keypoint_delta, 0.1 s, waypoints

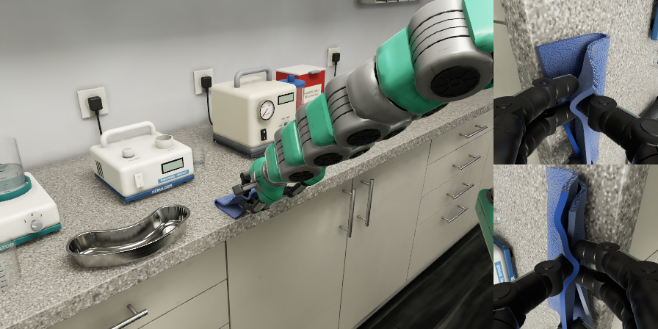R 63 431 841, -54 70 48, 52 72 -47, 0, tips 0 -8 146, 12 6 148, -12 4 147. L -9 431 782, -38 70 61, -37 -72 59, 0, tips 0 8 146, 12 -6 148, -12 -5 147. Camera 473, -1 41 91, 100 2 0

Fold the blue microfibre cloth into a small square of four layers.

R475472523510513493512511491t500526484i500479488m500480489 L478471524505513489506511488t500474485i500522489m500519490
